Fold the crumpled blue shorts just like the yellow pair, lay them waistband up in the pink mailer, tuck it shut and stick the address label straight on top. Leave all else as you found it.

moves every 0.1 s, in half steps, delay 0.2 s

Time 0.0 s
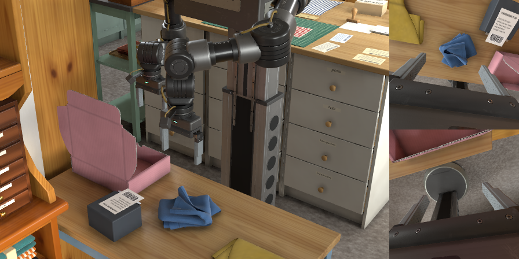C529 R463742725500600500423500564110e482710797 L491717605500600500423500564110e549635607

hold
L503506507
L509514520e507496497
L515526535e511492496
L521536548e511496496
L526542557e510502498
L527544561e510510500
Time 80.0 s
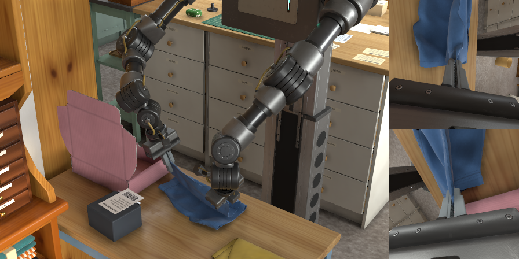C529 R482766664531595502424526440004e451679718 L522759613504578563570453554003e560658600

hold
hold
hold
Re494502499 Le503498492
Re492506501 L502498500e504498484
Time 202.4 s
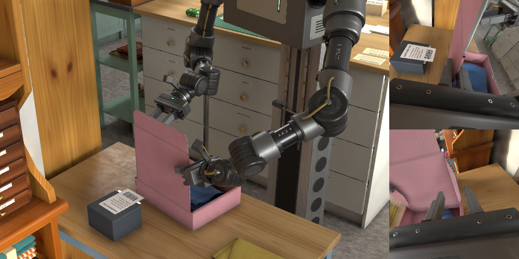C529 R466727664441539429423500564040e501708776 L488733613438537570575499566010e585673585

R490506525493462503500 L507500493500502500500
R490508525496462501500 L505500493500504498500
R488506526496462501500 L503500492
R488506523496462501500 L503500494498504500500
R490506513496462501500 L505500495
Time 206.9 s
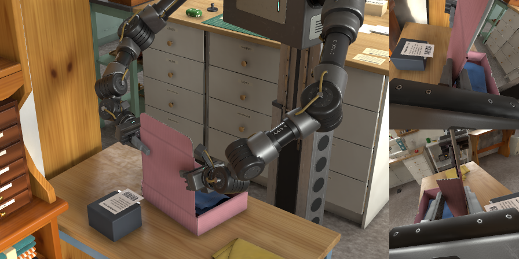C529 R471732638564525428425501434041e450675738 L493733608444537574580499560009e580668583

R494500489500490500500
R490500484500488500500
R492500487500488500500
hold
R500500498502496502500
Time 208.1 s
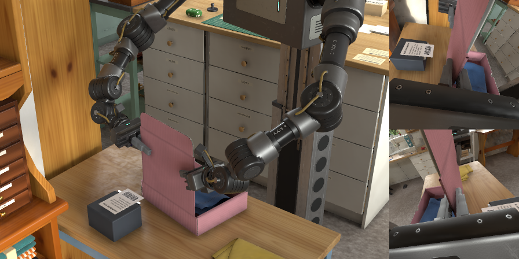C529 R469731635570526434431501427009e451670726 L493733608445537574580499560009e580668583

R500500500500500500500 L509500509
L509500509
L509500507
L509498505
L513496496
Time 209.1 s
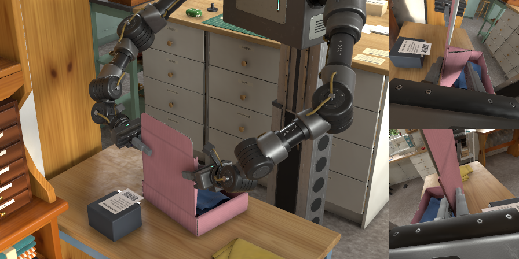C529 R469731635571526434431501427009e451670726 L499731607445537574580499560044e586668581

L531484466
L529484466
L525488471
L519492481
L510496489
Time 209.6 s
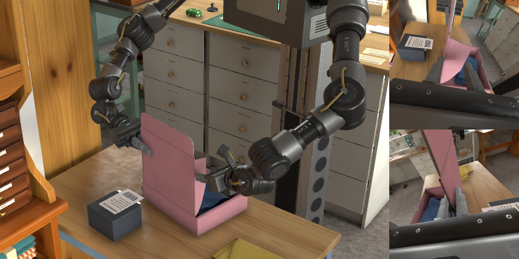C529 R469731635570526434431501427009e451670726 L508727597444537574580499560042e592663577

L503498496
hold
hold
L495488503496498497500
L491476505493498495500
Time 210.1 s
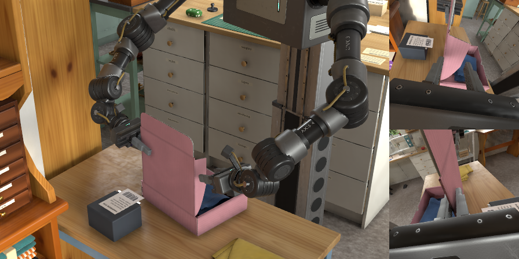C529 R469731635570526434431501427009e451670726 L509726595445537574580499560042e593662576

L485462508491496495500
L480452511487494494500e527478484
L478448513485494492500
L478446513485494492500
L478446511485494492500
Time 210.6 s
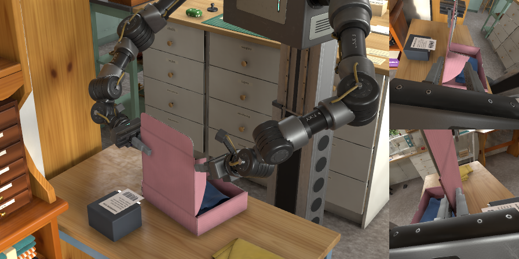C529 R469731635570526434431501427009e451670726 L506718597444546569578500563042e599659574

L476448513485494492500
L473466520485496490500
L467484529485498490500
L462500537486498488500
L459508542488498488500
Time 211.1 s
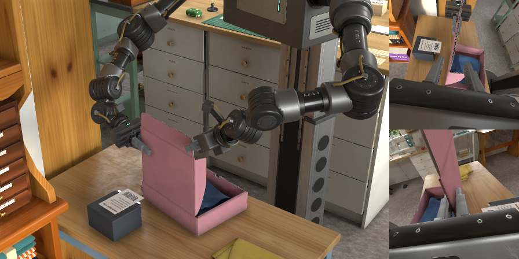C529 R469731635570526434431501427009e451670726 L499706601446560559575503566042e599653571

L461510545488500488500
L463508545486500488500
L463510545486500488500
L463510543488500488500
L469510534489500490500
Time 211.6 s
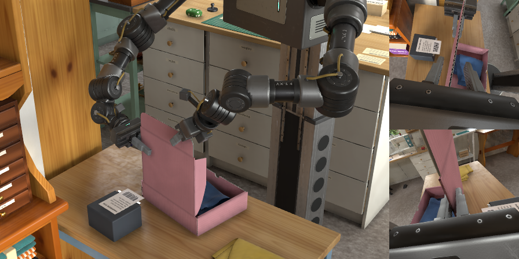C529 R469731635570526434431501427009e451670726 L489708612453572550575502567042e585653573

L478506523491500495500
L490504513
hold
hold
hold
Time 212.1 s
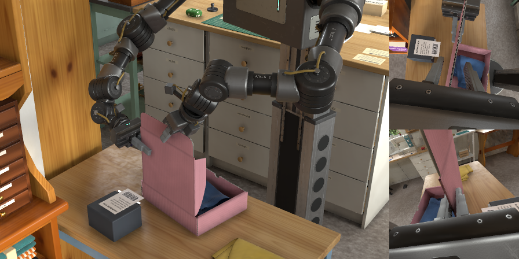C529 R469731635570526434431501427009e451670726 L483710619457578545575503566042e573652576

L498500498503500496460
L497500495503500494460
L496498497503500496461
hold
hold
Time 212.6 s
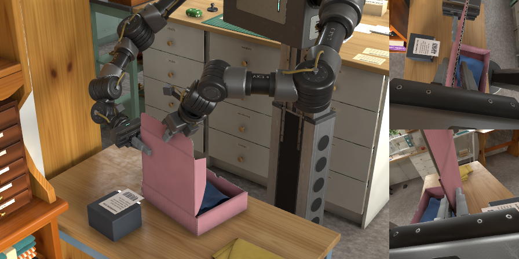C529 R469731635570526434431501427009e451670726 L482710618459579546575500566017e571652577

hold
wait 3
L500500500495498505500
L500500502490498511500
L502500502485498518500
L504500503480500523500
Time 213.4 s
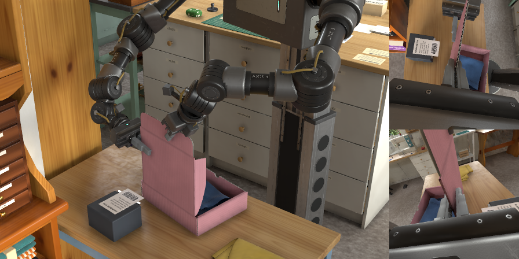C529 R469731635570526434431501427009e451670726 L482710618458579546575501566003e572652577

L503502505478500525500
L503502505478500525500e537516496
L502502502478498525500
L502502502478498525500
L502502502478498525500
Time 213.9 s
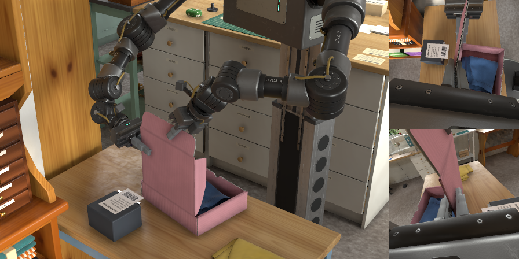C529 R469731635570526434431500427009e451670726 L483710619444576532572526564003e580655575

L502504502478500527500
L501504504478500527500
L503504505478498527500
L501504504478498527500
L501506504478500527500
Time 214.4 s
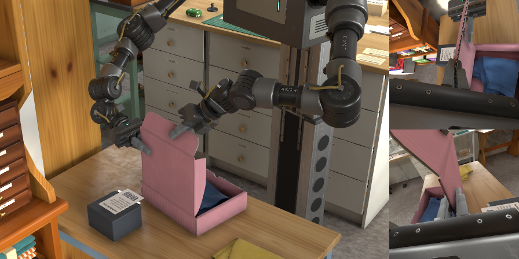C529 R469731635570526434431500427009e451670726 L484711620428567518563554556003e590663577

L501506504480500525500
L501506504480500525500
L499504504483500522500
L500504502487500516500
hold
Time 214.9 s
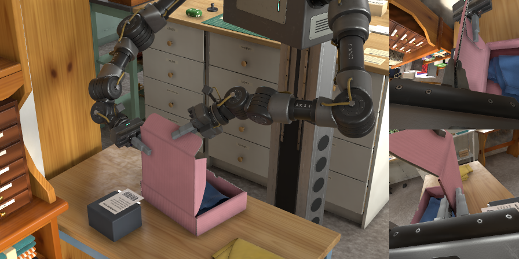C529 R469731635570526434432500427009e451670726 L485711621416553507550574544003e601674583

hold
hold
L500502502495500507500e503508507
L499504504490500513500
L499504504485500520500
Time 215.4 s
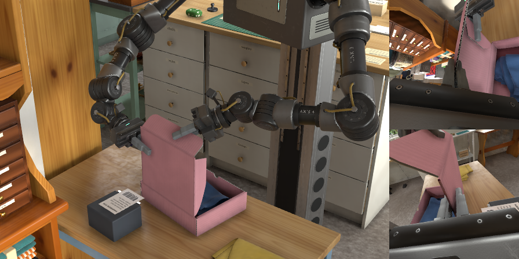C529 R469731635570526434431500427009e451670726 L485712621411546503544581538003e604677585

L499506504482500524500
L499506504478500525500
L499506504478500525500
L499506504478500527500
L499508504478498527500
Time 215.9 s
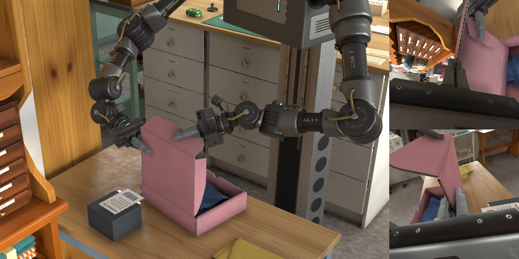C529 R469732635570526434431500427009e451670727 L486713621405531498530592526003e608684592

L498508502480498525500
L498508502478500525500
L498508502478500525500
L498508502478498525500
L498508502478498525500
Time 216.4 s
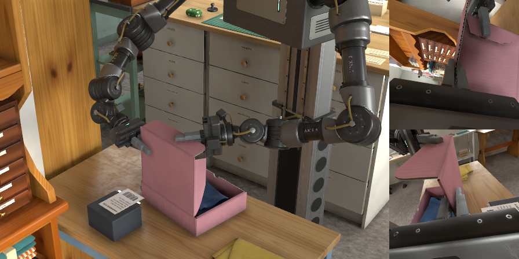C529 R469732635570526434431500427009e451670726 L486714622400507494507600506003e610692600

L498508502480498523500
L498506502483498520500
L498506502488498514500
hold
L500502502498498502500
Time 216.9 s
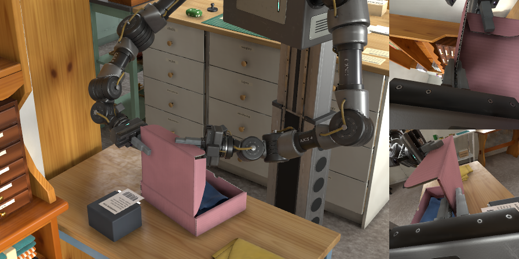C529 R469732635570526434431500427009e451670726 L486715622401485495485598487003e607697607

hold
hold
L498502502
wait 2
L498500502505500497500
L498500502510500489500
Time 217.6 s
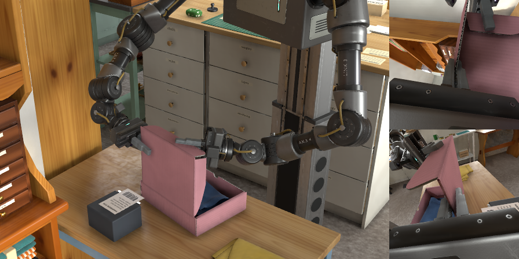C529 R469732635570526434432500427009e451670726 L486716622402482495483597484003e606697608

L498498502517500482500e505486479
L498496502522500477500
L498494502524500473500
L498494502524500473500
L498494502524500473500
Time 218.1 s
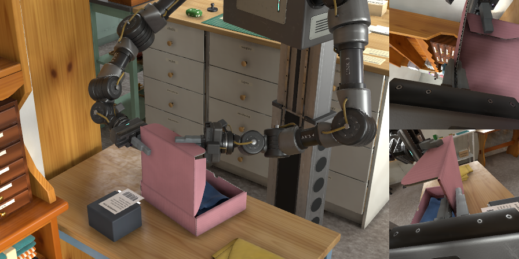C529 R469732635570526434431500427009e451670726 L486715622400497493497600497003e608695604

L496496501524502473500
L496496499524502473500
L498496500524502473500
L498494500524500473500
L496494499524500473500
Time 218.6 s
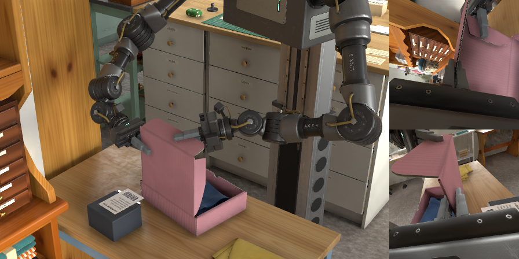C529 R468731635570526434431501428009e451670727 L486713621402521495520596517003e609688596

L496494499524502473500
L494494499524502473500e466448454
R502500498 L496494501521500479500
L496496501517500484500
L498496502509500491500
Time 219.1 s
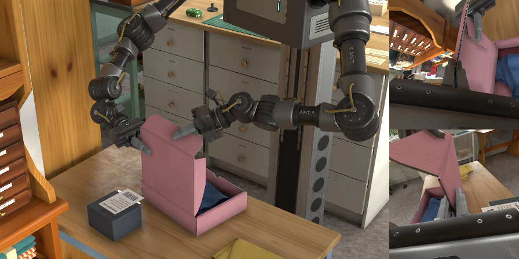C529 R469731635570526434431501428009e451670727 L485712621412547503545580539003e604677585

L498498502
hold
hold
R504500501500500500533
R506500503
R509500505
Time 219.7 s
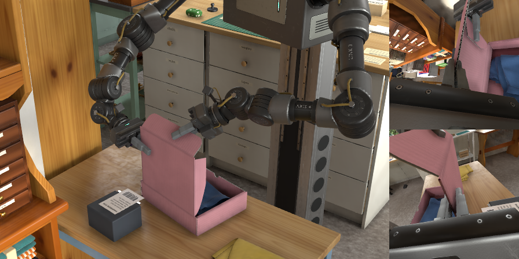C529 R469731635570526434431501427009e451670726 L485711621415552506549575544003e601673582

R509498507
R509500509
R505500509
R498500512500502500500
R488500514500504500500
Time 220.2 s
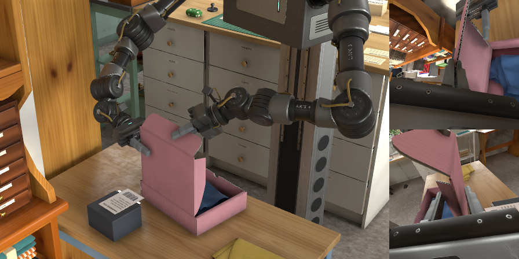C529 R471731637570526434431501427042e450671730 L485711621415552505549575544003e600673582

R476502523500506500500
R469502530500508500500
R466502535500508500500
R464504537500508500500
R464504537500508500500
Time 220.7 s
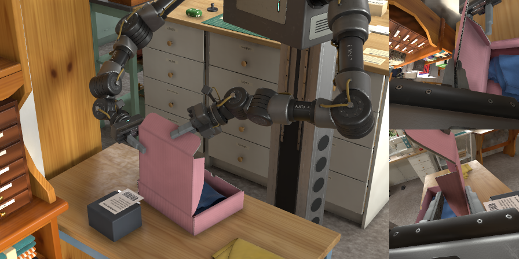C529 R467731642568525431428501430045e449672736 L484711621414551506548576544003e600674583

R471504530500508500500
R480504525500506500500
R487504520500506500500
hold
R497500504
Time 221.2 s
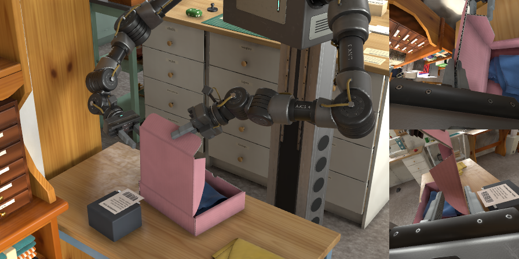C529 R459733650563526426424501435042e447672745 L485711621415552506549575544003e600673582

hold
hold
L500500500500502500540
L500500500500502500540
L500500500500500500540
L502500500500500500540
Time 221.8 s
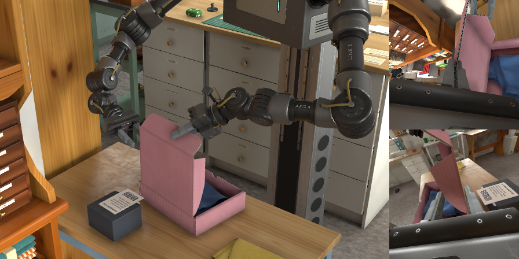C529 R458733651562526426423501436042e447673747 L485711621415552506549575544003e600673582

L500498500500500500540
L500500500500500500540
L500500500500500500527
hold
hold
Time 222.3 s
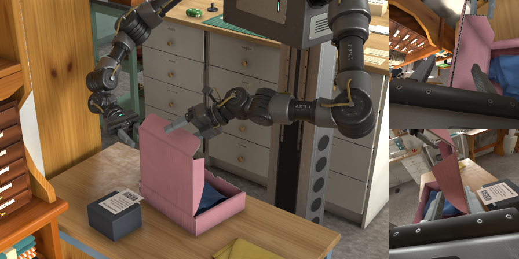C529 R459733651562526426423501436042e447673747 L485711621415552506549575544083e600673582

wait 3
L500500502503500496500
L499504506507498493500
L497508510510498487500
L498512514513496480500
L498512514518496474500
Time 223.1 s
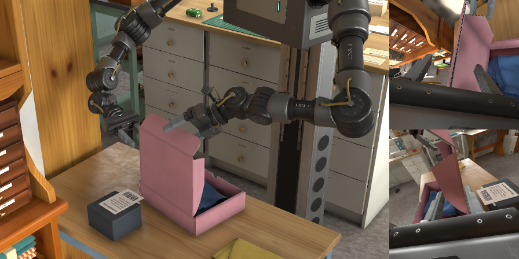C529 R459733651562526426423501436042e447673747 L485711621416553507550574545088e599672582

L498514514518496474500
L500514512518496474500
L502516514518496472500
L504518511516496472500
L507520509516498472500
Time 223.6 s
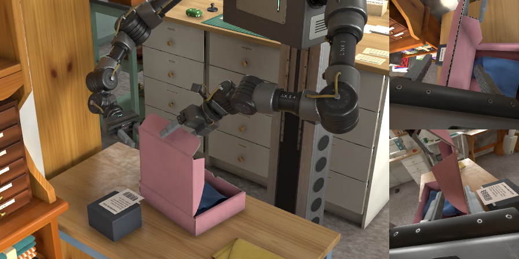C529 R458733651562526426423501436042e447673747 L484715625428568514562554557088e588667580

L509522507518498472500
L507522507518498474500
L507520505516500476500
L509520507511500479500
L505522507508500485500
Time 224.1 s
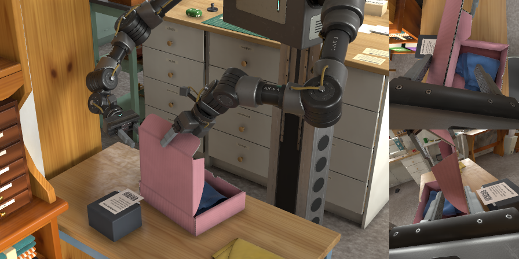C529 R459733651562526426423501436042e447673747 L485720627445580524569528566089e578663580

hold
R498500498
hold
L502500502
R500502500502500502460 L505500505
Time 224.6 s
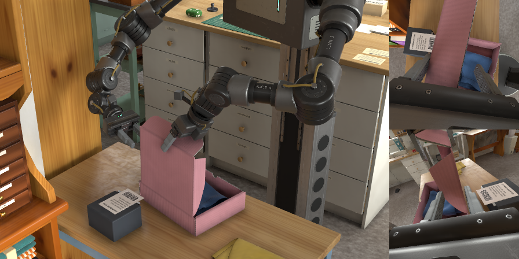C529 R458733651562526426423501436042e447673747 L486723628453584528571517568088e574662581

R496506497504500503460 L509502509
R495512495505498505460 L518502517
R495518493507498509472 L526504526498500498500e507500497
R495522491508498511500 L532504531
R495524491508498511500 L532504531498500498500
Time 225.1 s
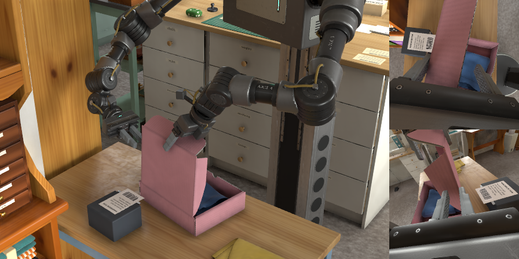C529 R458734650562528427423500436014e446672746 L489723630453584528572517568088e575663581

R495524491508498511500 L534510529498500498500
R491524491508500511500 L534512527
R493524491508500511500 L532516527500500498500
R493522491510498512500 L532518527
R493522493510498512500 L534520529503500496500
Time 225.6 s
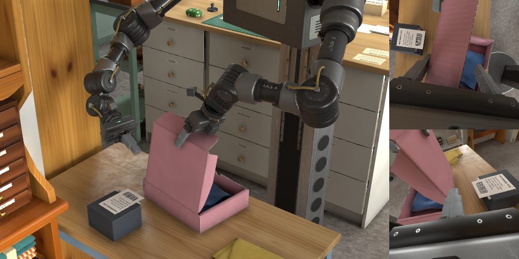C529 R456740648559540430424497435000e447670740 L497725638455585527572517568088e578665581

R491522493508500511500 L534524529503500494500
R493524493508500511500 L532524529503500492500
R493522493508498511500 L530524529503500492500
R493522491508498511500 L530526529503500492500
R491524491508498511500 L528530527503502492500
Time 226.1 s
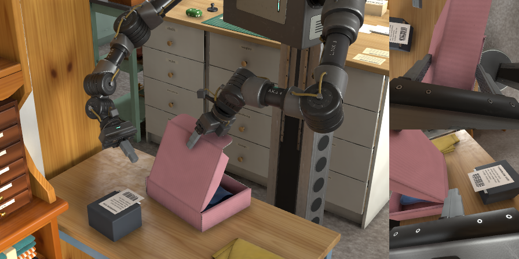C529 R454747646555551434425495434000e448669734 L505730645457586528572514568088e580670583

R495520491509498509500 L523528522503502492500
R495516495507500507500 L518522517503500494500
R496510497503500505500 L512514512
R498504500502500502500
L502500502500500498500
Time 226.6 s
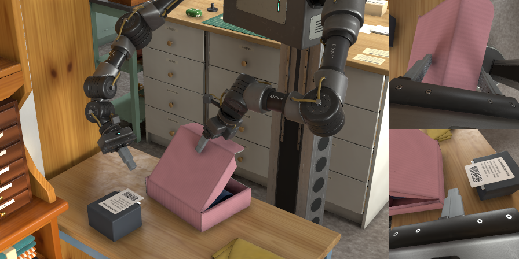C529 R453752643551560439427493432000e450668727 L512737651463588530573508568088e582674586

hold
L500500500
hold
L502502500502502500518
L510502502502504500500
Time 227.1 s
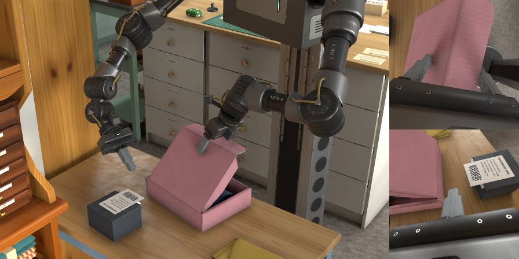C529 R452753643551561439427493432000e450668726 L513737652463588530573507568089e582674587

R502500498 L514502504500504498500
R510502498504502503500 L509502505500502498500
R519506495507502505500 L507504507502502498500
R526512492509502509500 L509508509503500496500
R530514488510502512500 L511510510503500496500
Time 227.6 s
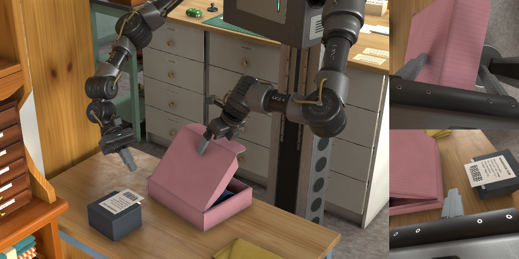C529 R454753643549563440427493432000e450668727 L515738653464588531574506567107e583675586

R534514487513504510500e498498500 L511510510505500497500
R534514487513504510500 L511510508505500495500
R530516486513502510500 L509510507
R527518482510502512500 L509510507503500496500
R523518479510502512500 L507510507503500496500
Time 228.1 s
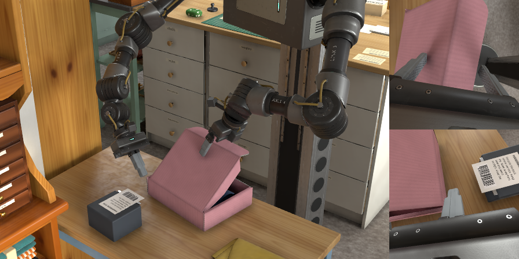C529 R462757640541573446426493434000e450668727 L517740655467588534574502567107e584676587

R525520480513502510500 L505510507503500496500
R524520477513502510500 L505512507503500496500
R524522477513500510500 L505512505505500497500
R521522479511500510500 L505510505
R523522479509502509500 L507512507503500496500
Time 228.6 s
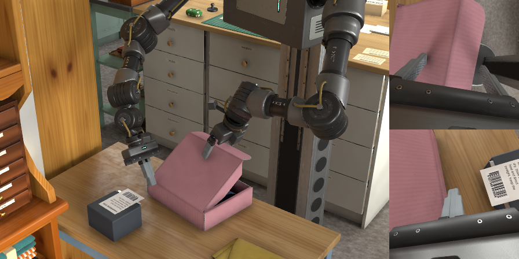C529 R469762634533582453425493434000e455669719 L519743657470588536574499567107e584678588

R525522480507502507500 L511520510505502493500
R525518482 L511522510507500493500
R520512487 L509520507505500495500
R513508492 L507514505503500496500
R507504497
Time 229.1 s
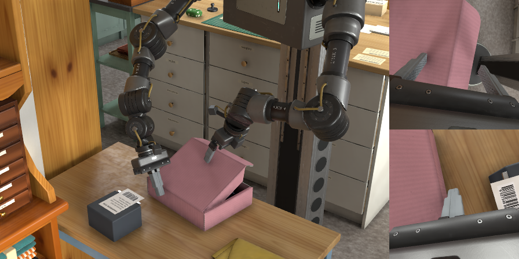C529 R474767630528586458425493434000e463671709 L520747658473588540575493566107e585679590

hold
R500500500
hold
hold
L487502490500500498465
L477502480e483486495
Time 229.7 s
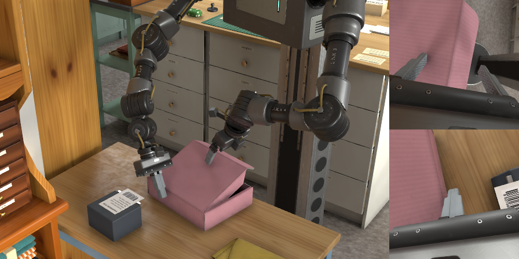C529 R476768628528586458425493434000e465672708 L521749659474588540574491566107e586680590

L480502483e487488494
hold
L500502502500500502500
L502500502497498506500
L502502502495498507500
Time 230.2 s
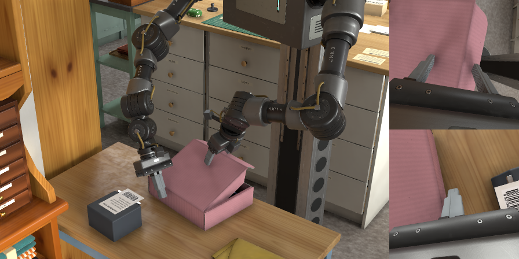C529 R476769628528586458425493434000e465672707 L518749656475588541575491566072e583678589

L500502502493498507500
L498502502491500509500
L496502499491500509500
L493504495491500509500
L491506493493498509500
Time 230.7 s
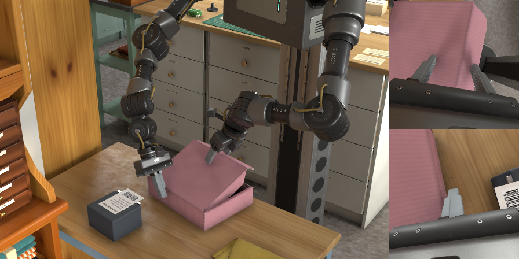C529 R476768628528586458425493434000e465672707 L518749657469588535574500567072e586680590

L491508491492500511500
L491506491492500511500
L489506490493500509500
L487506490493500507500
L486506488
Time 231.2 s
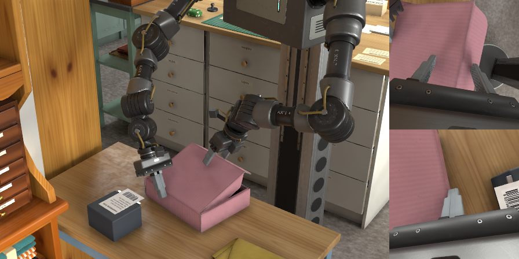C529 R476768628528586458425493434000e465672707 L516751655461588529574511567072e589682591

L488506488
L489506490
L491504493
hold
hold
